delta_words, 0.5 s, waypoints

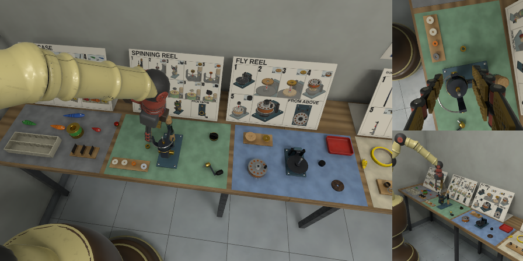R -175 707 463, -21 97 14, 28 -8 96, 52. Base. Camera 932, -2 84 55, 100 2 0

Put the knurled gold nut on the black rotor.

R left 34 down 6 away 31 tipaway 2 ccw 56 tipright 18 B500500500
